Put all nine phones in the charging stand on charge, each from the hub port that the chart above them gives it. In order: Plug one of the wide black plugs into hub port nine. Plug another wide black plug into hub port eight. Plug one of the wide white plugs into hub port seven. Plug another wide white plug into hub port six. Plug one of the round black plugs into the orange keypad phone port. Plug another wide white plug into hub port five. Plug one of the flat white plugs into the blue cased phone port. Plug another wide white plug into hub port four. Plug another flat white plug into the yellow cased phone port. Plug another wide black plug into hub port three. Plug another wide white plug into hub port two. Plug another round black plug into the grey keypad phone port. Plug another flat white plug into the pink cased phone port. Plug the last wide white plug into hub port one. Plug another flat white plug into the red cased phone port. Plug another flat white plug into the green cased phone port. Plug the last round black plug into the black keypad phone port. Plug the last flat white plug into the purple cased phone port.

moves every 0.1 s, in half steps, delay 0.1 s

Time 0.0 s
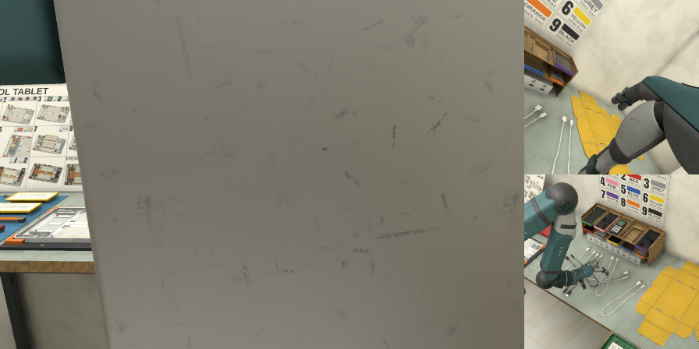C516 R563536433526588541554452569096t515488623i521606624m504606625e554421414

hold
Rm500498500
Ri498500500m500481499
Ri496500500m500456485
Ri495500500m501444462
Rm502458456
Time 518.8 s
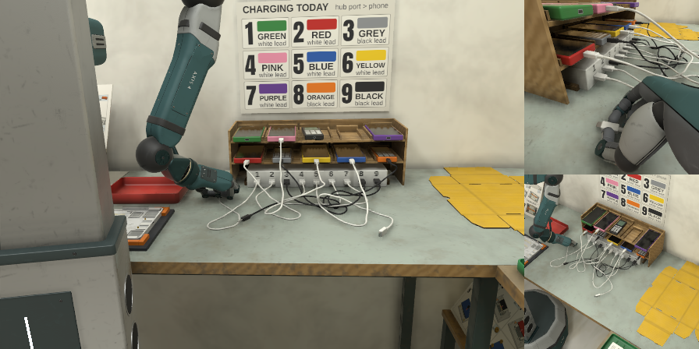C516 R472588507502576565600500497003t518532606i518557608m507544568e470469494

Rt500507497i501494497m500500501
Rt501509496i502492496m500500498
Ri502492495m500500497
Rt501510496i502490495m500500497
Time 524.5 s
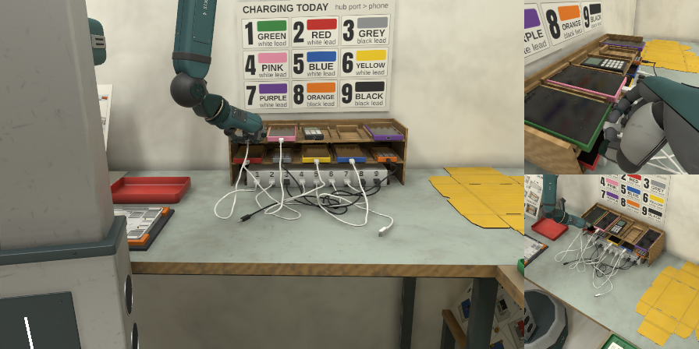C516 R490557521501576565600502496001t515535606i519557609m507545563e468431492

R501500499
hold
hold
hold
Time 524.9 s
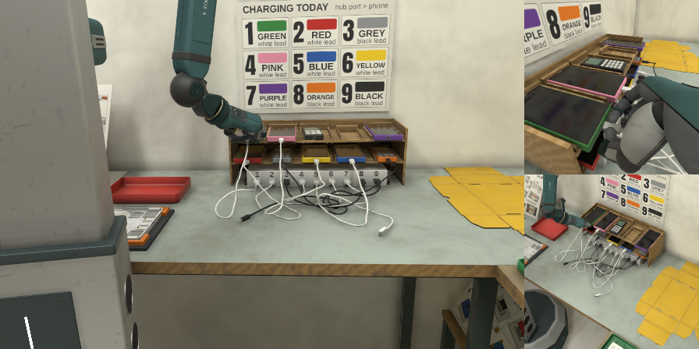C516 R490557521501576565600501496001t516535606i519557609m507545563e468431491

hold
hold
Rt503510496i502489493
Rt500499500i500499500
Rt499497500i499502500
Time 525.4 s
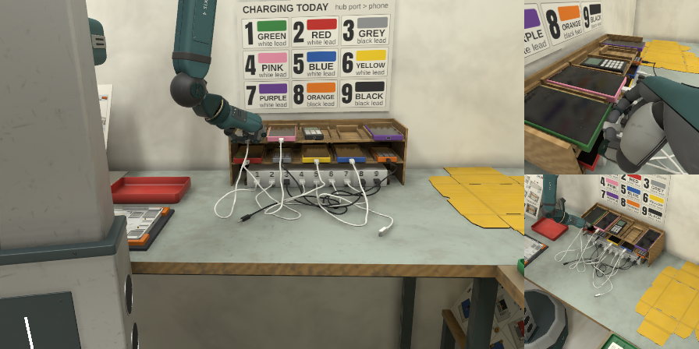C516 R490557521502576564600501496001t516535606i519557609m507545563e468431491

Rt499495500i497505500
Rt500494501i498508499m500499503
Rt501496500i498506499m500499506
Rt502501500m500500507
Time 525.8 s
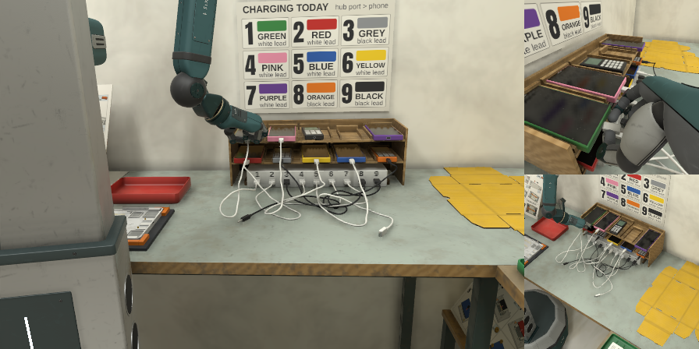C516 R490557521502576564600501496008t515530606i519561608m507544563e468431491

Ri499500500m500500506
R499494499m499500506
R498484496
R500476492
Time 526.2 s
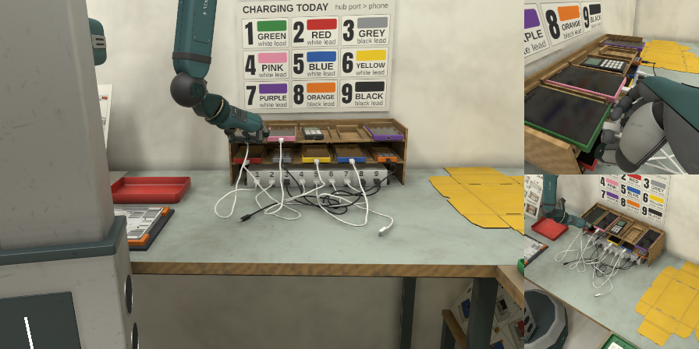C516 R490556521502576564600501496008t517530606i518564608m507544571e468430491

R500472489500502500500m500500501
R501472487496500499500
R502480480489496498500
R505486474480492498500
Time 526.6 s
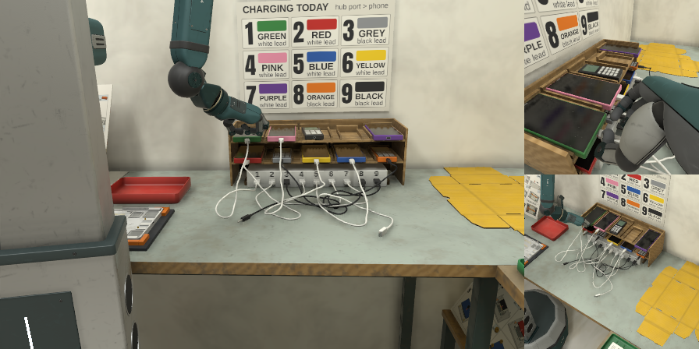C516 R490551518502577563600501495008t517531606i518564608m506543574e467424489

R508488471476490499500
R510488471475488501500
R509488473475486501500
R508488474473484502500
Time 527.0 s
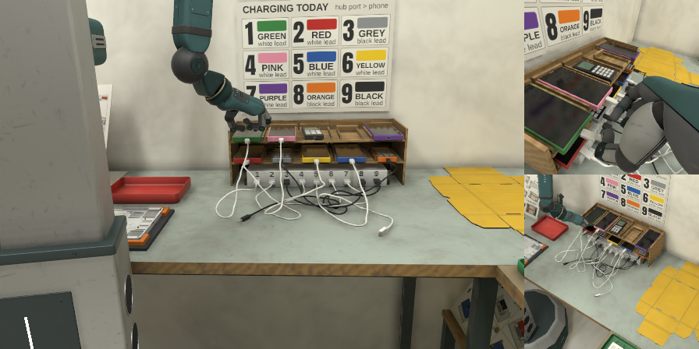C516 R491548512499587550600500502008t517531606i518564608m506543574e466417484

R506490476473484502500
R506494479476482502500
R508494480476482502500
R509494481477482504500
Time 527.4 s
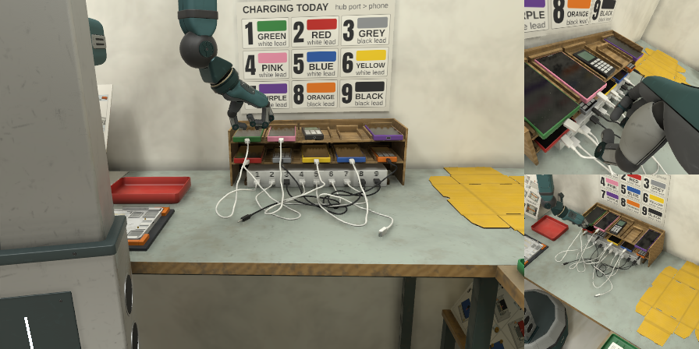C516 R492547506493594532599503515008t517531606i518564608m506543574e464410479

R508496483476480505500
R507496484476480505500
R508496483479480505500
R508496483479478505500
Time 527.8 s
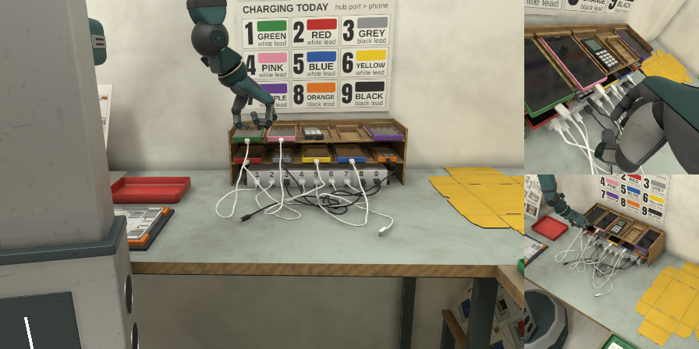C516 R494546502487598516596509526008t517531606i518564608m506543574e462405475

R507498484480478506500
R505498486480478506500
R507498487480476506500
R508498486480476509500
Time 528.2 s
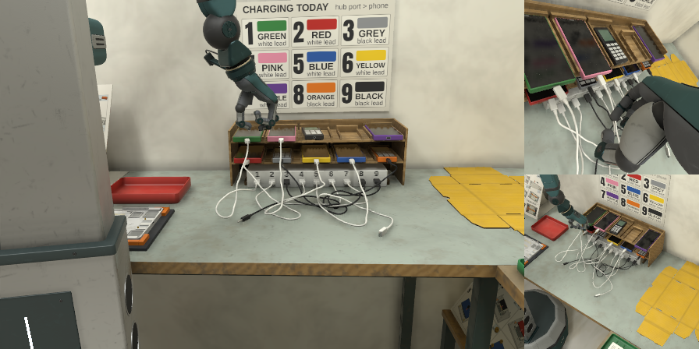C516 R495546498481598497589519541008t517531606i518564608m506543574e461403473

R508500486482476508500
R508500486483474509500
R505500486483474509500
R505500486485474510500
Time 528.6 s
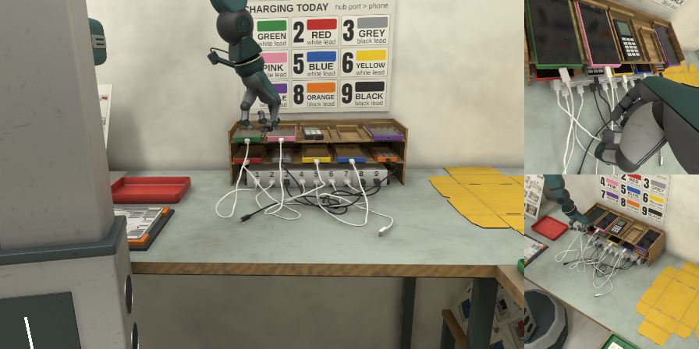C516 R496545494477595479579531554008t517531606i518564608m506543574e462403472

R505500486485474510500
R505500489488474510500
R505502489488474510500
R505502489488472510500
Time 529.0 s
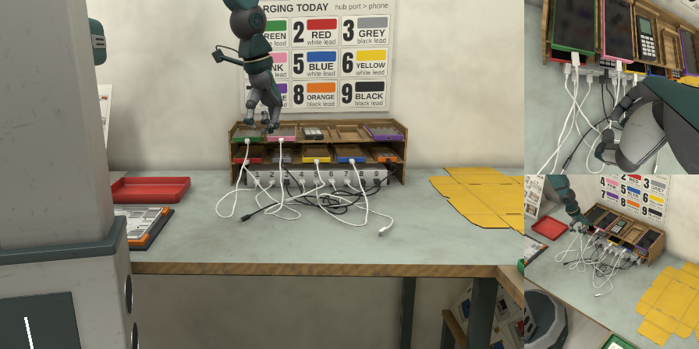C516 R497545491476590465564542564008t517531606i518564608m506543574e463404472

R504502487489472512500
R504502487489472512500
R504502487490472513500
R504502487490472513500
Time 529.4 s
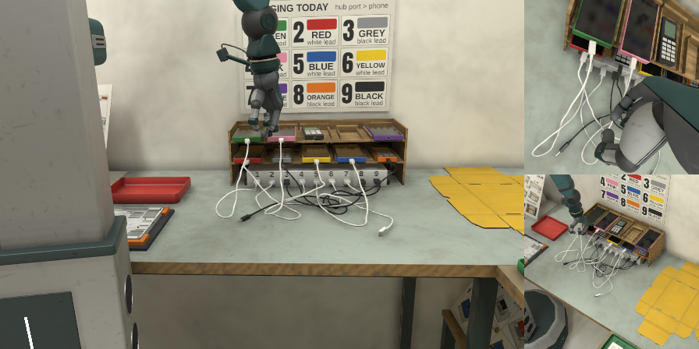C516 R498546487477585452546553572008t517531606i518564608m506543574e465407472

R505502489492472514500
R504504490492472514500
R502504489493472516500
R501504490493472516500
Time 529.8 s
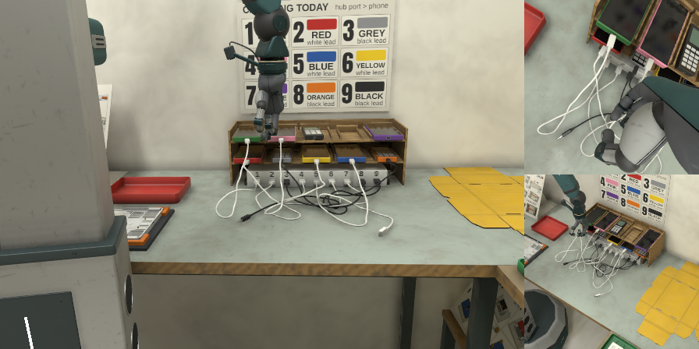C516 R499546484480579442524561575008t517531606i518564608m506543574e467410472

R501504490495472514500
R501504490496472516500
R501506490496472516500
R500506492498472517500
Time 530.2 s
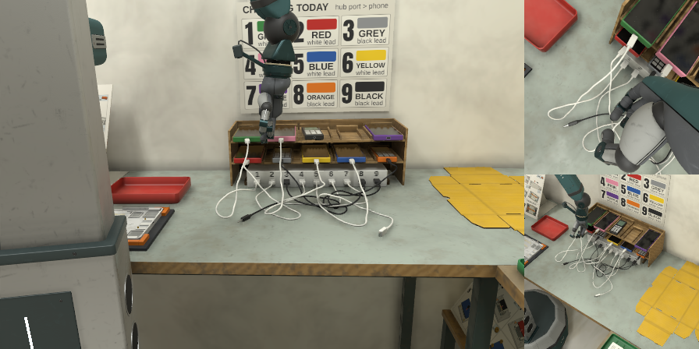C516 R500547482484575435500566576008t517531606i518564608m506543574e470414473

R500506492498472517500
R500508492501472517500
R500508492501472517500
R498508493501472517500
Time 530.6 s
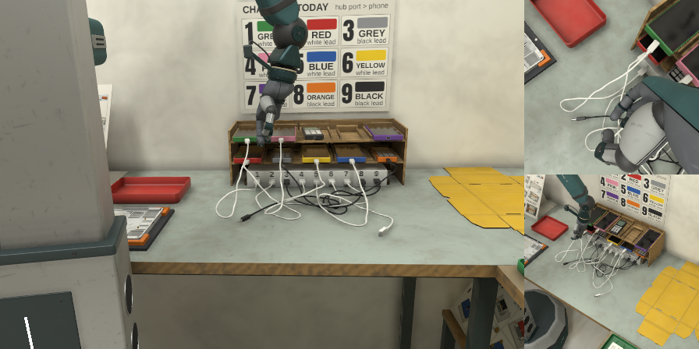C516 R500548480490572432476565572008t517531606i518564608m506543574e472418474

R498508493501472520500
R498508493501472520500
R497510494502474518500
R496510493505474518500
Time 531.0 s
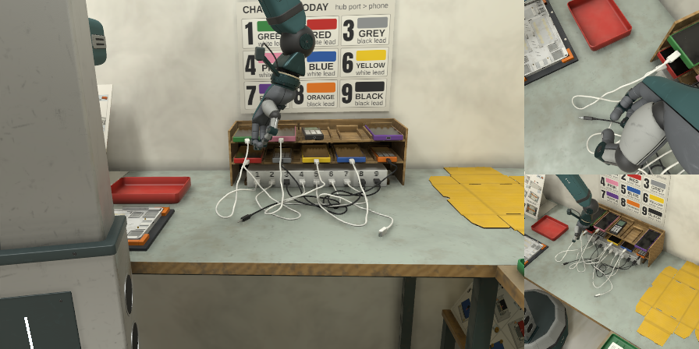C516 R500550478494572431455560566008t517531606i518564608m506543574e475424475

R494512495503474520500
R496512496505474521500
R496512496506474520500
R497512494506476520500
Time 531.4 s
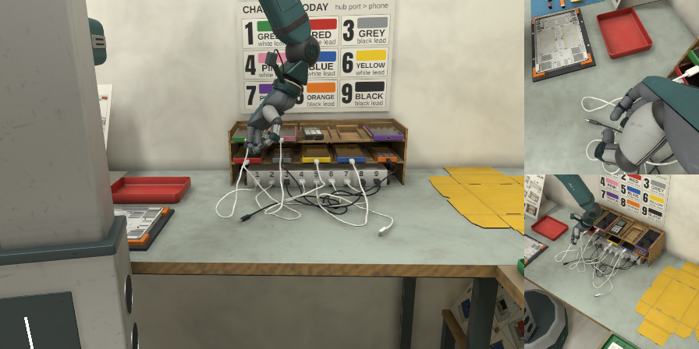C516 R499552476497574432432548555008t517531606i518564608m506543574e477429476

R496514493506476520500
R494514495508478521500
R496516496508478521500
R496514499506482517500
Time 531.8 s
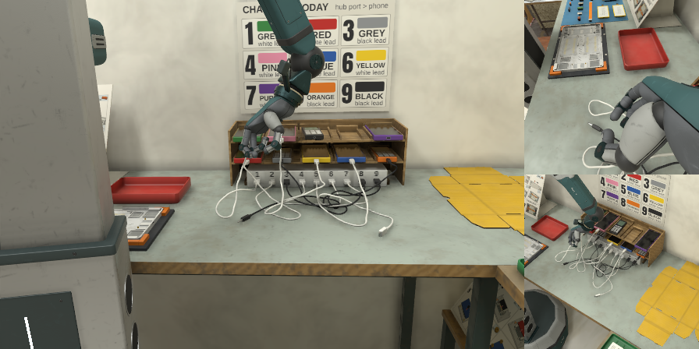C516 R498555475498577436417534544008t517531606i518564608m506543574e479435476

R497508500
hold
hold
R498506496503492508500
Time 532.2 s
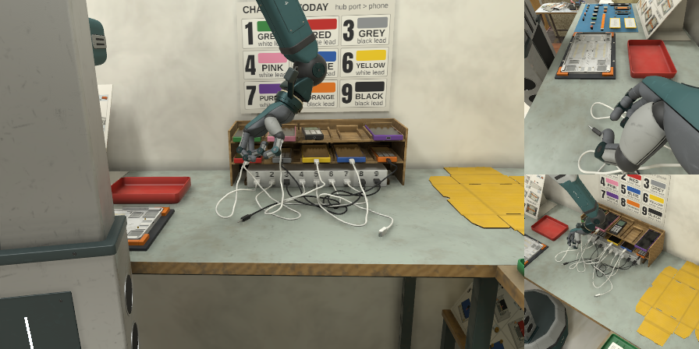C516 R498557475497578438411526538008t517531606i518564608m506543574e480439477

R496516493508484518500
R494528495511480521500
R493538496511480521500
R490558496509484520500
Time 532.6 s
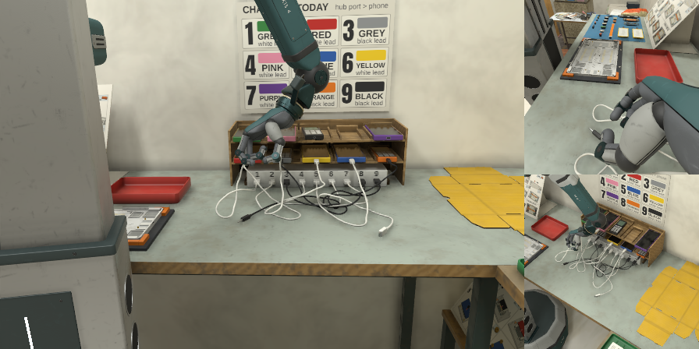C516 R497561474494581442406515530008t517531606i518564608m506543574e481444477

R489576498508486515500
R489570498506490511500
R490552499504494507500
R494528500503496503500
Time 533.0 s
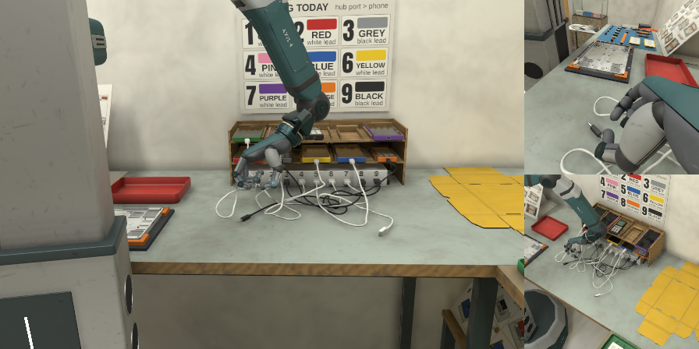C516 R495575473490583446402501520008t517531606i518564608m506543574e482460477

hold
hold
hold
hold
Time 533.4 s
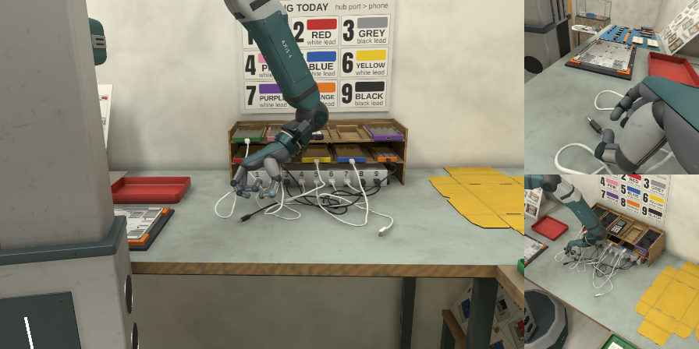C516 R494578473490584446402500518008t517531606i518564608m506543574e482464477

R494514486500504500500
R488528472501506499500
R481532471501506499500
R478530477
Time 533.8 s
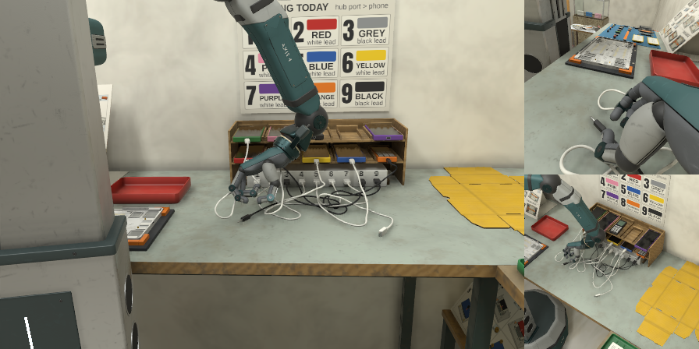C516 R493582470489584447402500521008t517531606i518564608m506543574e482465475

R481528485500502500500
R490526493
R496516499
hold
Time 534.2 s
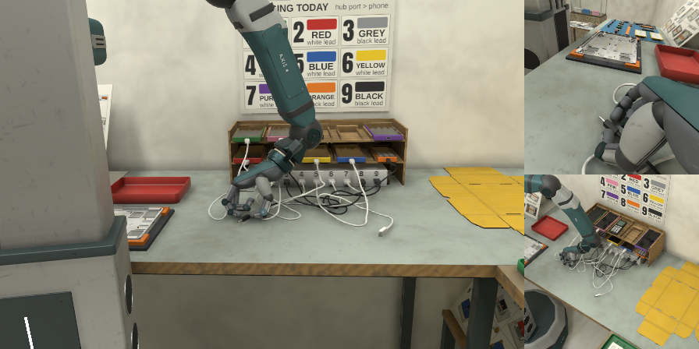C516 R489587467488584447403500522008t517531606i518564608m506543574e483469474

hold
Rt500505500i500495500
R500500500
Ri501495500
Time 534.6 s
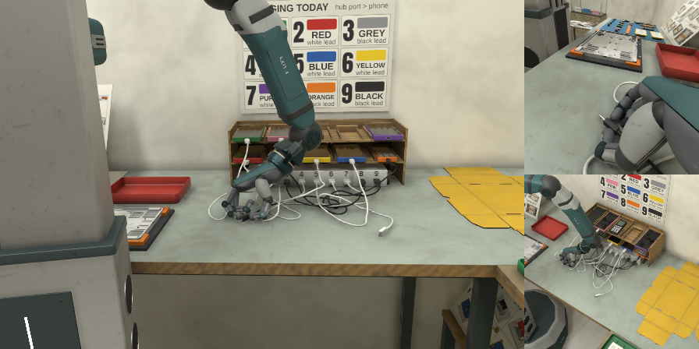C516 R489588467488584447403500522005t518532606i518561608m506543574e483469474

Ri501495500
Rt500499500i500497500
Rt501503497i501494497m500500499
Rt501510494i502489493m500500497
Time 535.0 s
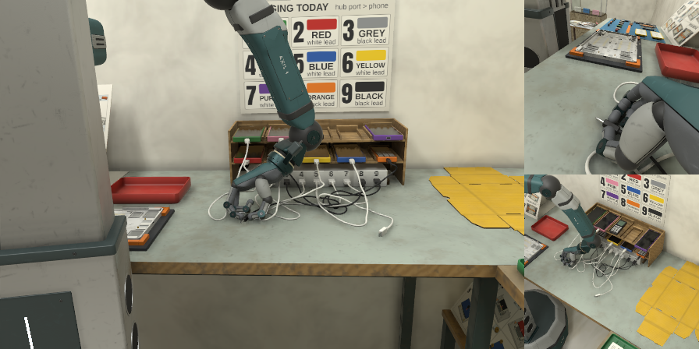C516 R489588467488584447403500522001t518534607i518557608m506543574e483469474

Rt502515492i503486491
Rt501510496i502490495m500500497
R500500500t501508497i502492496m500500497
Rt501509496i502491495m500500497
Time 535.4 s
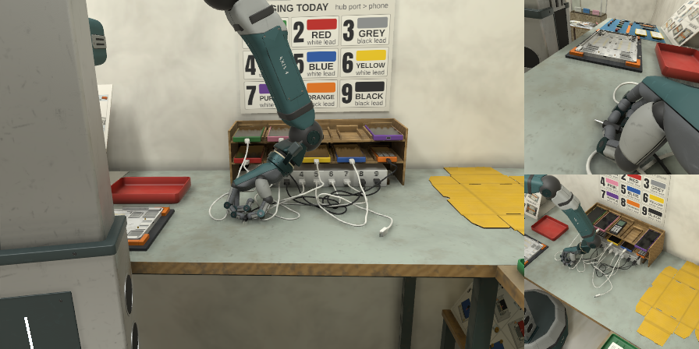C516 R489588467488584447403500522000t518536606i519555608m506543570e483469474

Rm500500497
R500500500
Rm500500497
R500496494500502500500
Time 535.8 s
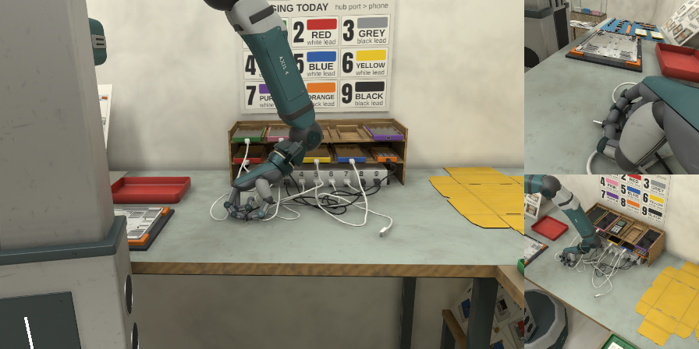C516 R489588467488584447403500522000t518536606i521555608m506543567e483469474

R495490482500504500500m500500497
R493486472500508500500
R493488466500510500500
R492492462500510500500m500501499
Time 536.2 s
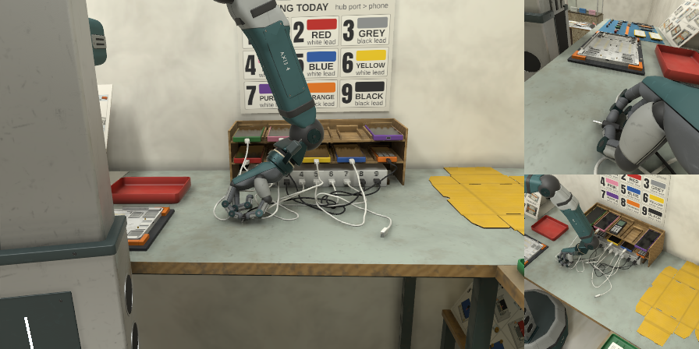C516 R488586463486584448404500527000t518536606i521555608m506543564e484466471

R493494461500512500500
R492496459499512501500
R490496455499514501500
R492496459499514499500
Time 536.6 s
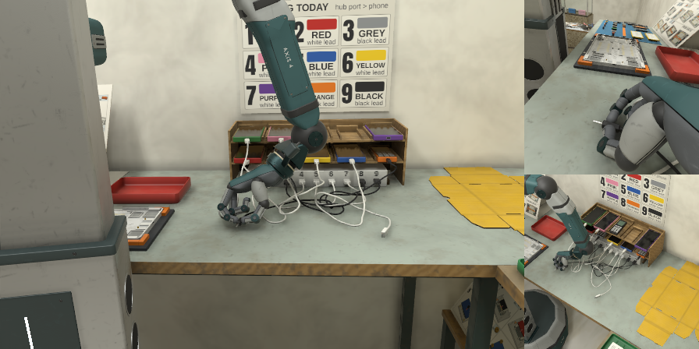C516 R486585454481584449406500535000t518536606i521555608m506544563e487463464

R495492470494516495500
R497490483491514492500
R501490493491512489500t501510495i500490494
R503490500490512488500m500501499
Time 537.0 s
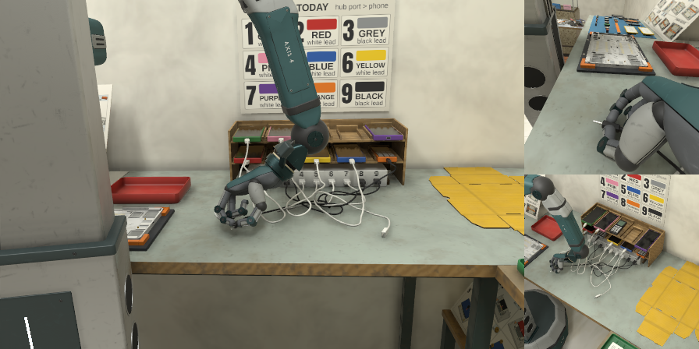C516 R485584448479583448411506545000t518536606i521555608m506544563e488460458

R501490501490512488500t501509496i500491495
R503490503490512488500
R503490503491512489500i502490494
R504488501491514489500
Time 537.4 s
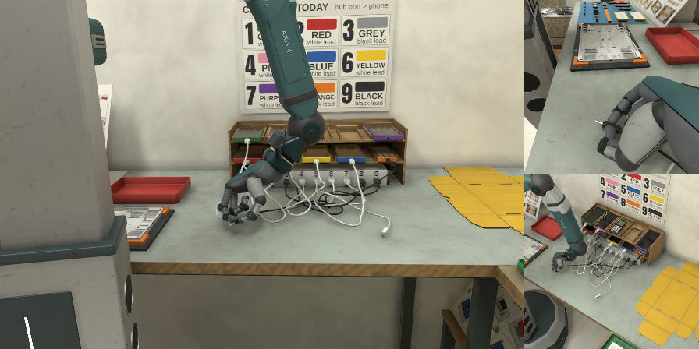C516 R486581448481581444417517553000t517536606i519556608m506545562e488455458

R504488501490514488500
R504488504490514488500
R506488505491516486500
R503490503493514490500
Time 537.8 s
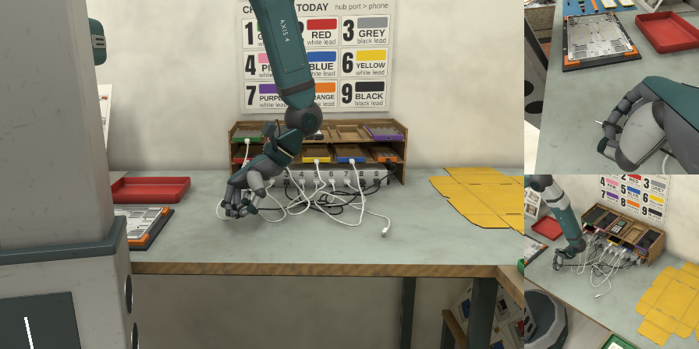C516 R487579449482578440425529559000t517536606i519556608m506545562e488450458

R503494500497506494500
hold
R500500500500500500500
hold
R500498500497504497500
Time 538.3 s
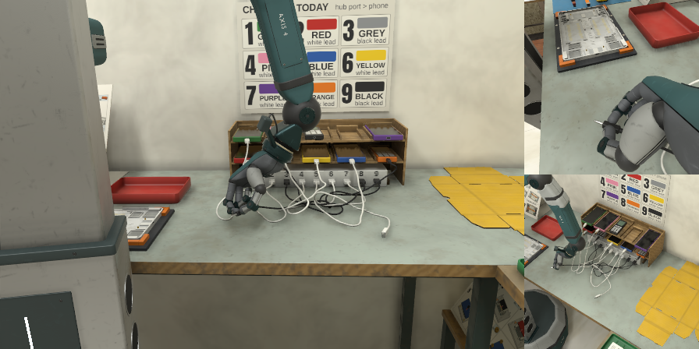C516 R487578449483577439429533562000t517536606i519556608m506545562e488447458

R503492503494510492500
R504488504493516487500
R504488504491518486500
R504488504491520486500
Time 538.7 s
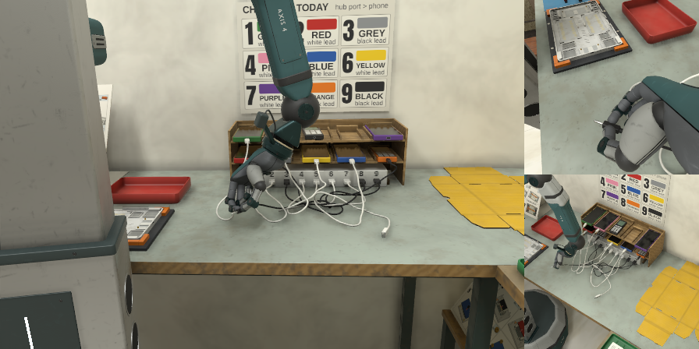C516 R488576449483575437435539565000t517536606i519556608m506545562e487445459

R504486504491522483500
R504486504491522483500
R506486505492522485500
R507486504492522485500t500509495
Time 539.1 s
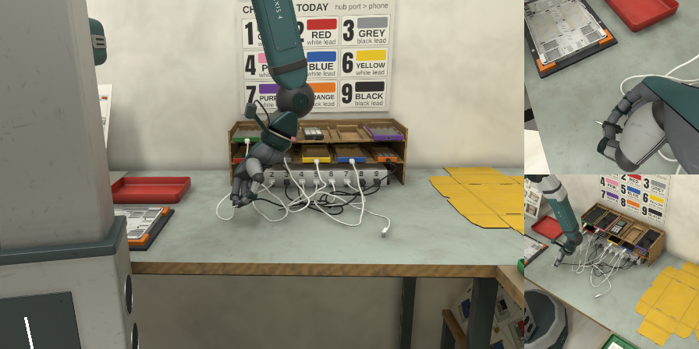C516 R488573450481573434451551571000t517536606i519556608m506545562e486439459

R507486504492524485500
R504486504492526485500
R506486505494526483500
R507486504495526482500
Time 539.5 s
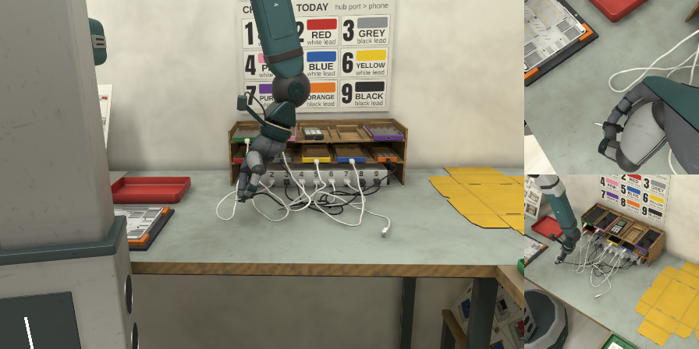C516 R490570451477572434471560575000t516536606i519556608m506545562e484434458

R507486504497526483500
R509486505495526485500
R507486507497528483500
R507488507497530483500
